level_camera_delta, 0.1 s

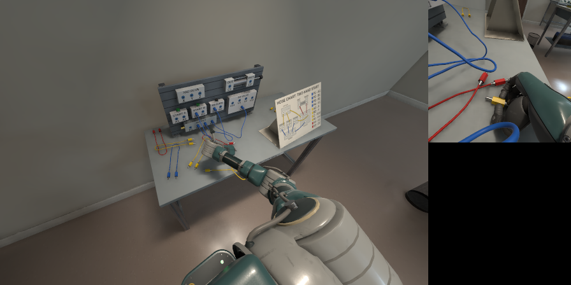R 71 695 543, -6 90 44, 99 1 13, 2, tips 18 34 105, 18 59 106, 6 43 68, -10 40 60, -21 40 55. Base. Head -33 48. Camera 1450, 0 74 67, 100 0 0

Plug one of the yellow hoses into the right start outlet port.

R501499497500500500498t501509496i502492497m500500497r500501497l500501498 B500500500
